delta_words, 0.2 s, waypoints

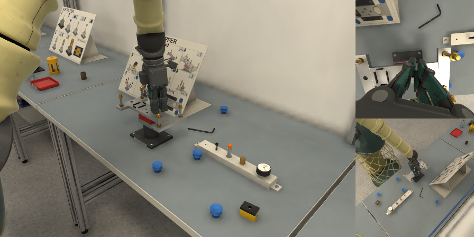R -66 450 895, 6 100 4, 38 1 -92, 8. Camera 576, 0 48 87, 100 1 0

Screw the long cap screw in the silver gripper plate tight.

R left 1 near 9 tipnear 1 cw 28 close 8
